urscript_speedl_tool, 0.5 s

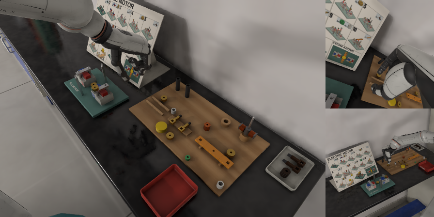R -106 463 607, 3 100 -1, 84 -2 53, 19, tips 21 38 177, 21 95 178, 9 62 105, -14 57 94, -30 55 84. Base. Camera 606, -1 73 69, 100 1 0

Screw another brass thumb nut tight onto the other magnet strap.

speedl(in_tool([-0.020, 0.034, 0.007, 0.00, 0.03, -0.63]), a=5)
rq_move(220)
set_thumb([0.000, 0.000, 0.000])
set_index([0.000, 0.000, 0.000])
set_middle([0.000, 0.000, 0.000])
set_ring([0.000, 0.000, 0.000])
set_little([0.000, 0.000, 0.000])
set_base([0.000, 0.000, 0.000])
